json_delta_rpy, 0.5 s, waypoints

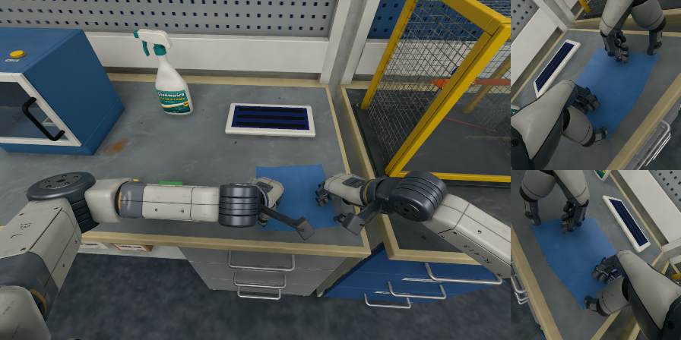R 392 -161 847, 0 0 -100, 84 55 0, 36, tips 15 22 124, 21 73 125, 4 73 125, -12 73 122, -27 75 109. L 374 -12 848, 0 0 -100, -93 37 0, 36, tips 15 -21 124, 21 -72 125, 4 -72 125, -12 -73 122, -27 -75 109. Camera 116 4 1337, 62 4 -78, 6 -100 0

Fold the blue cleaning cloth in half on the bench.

{"right": {"position": {"x": 0.0, "y": 0.0, "z": -8.0}, "thumb": {"thumb_x": 0.1, "thumb_y": -0.1, "thumb_z": 0.0}, "index": {"index_x": 0.0, "index_y": -0.5, "index_z": 0.2}, "middle": {"middle_x": 0.0, "middle_y": 0.1, "middle_z": 0.0}, "ring": {"ring_x": 0.0, "ring_y": 0.2, "ring_z": 0.0}, "little": {"little_x": 0.1, "little_y": -0.1, "little_z": 0.0}}, "left": {"position": {"x": 2.0, "y": 0.1, "z": -10.0}, "grip": 0.37, "thumb": {"thumb_x": 0.0, "thumb_y": -0.8, "thumb_z": 0.3}, "index": {"index_x": 0.0, "index_y": 0.0, "index_z": 0.2}, "middle": {"middle_x": 0.0, "middle_y": -1.1, "middle_z": 0.1}, "ring": {"ring_x": 0.0, "ring_y": -0.4, "ring_z": 0.0}, "little": {"little_x": 0.1, "little_y": 0.1, "little_z": 0.0}}}
